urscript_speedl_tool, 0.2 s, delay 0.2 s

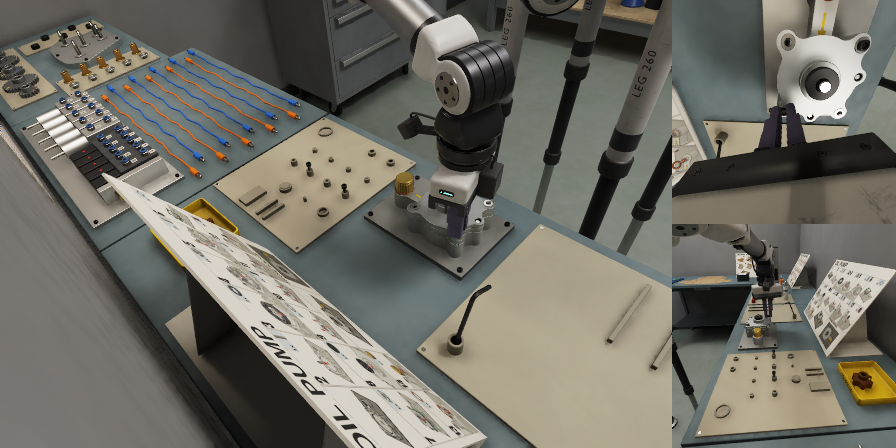R 116 463 434, 0 100 0, 53 0 85, 9. Base. Camera 527, -9 71 70, 99 13 0

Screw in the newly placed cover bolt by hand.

speedl(in_tool([0.000, 0.000, 0.000, 0.00, 0.00, 0.00]), a=5)
rq_move(200)
set_base([0.000, 0.000, 0.00])
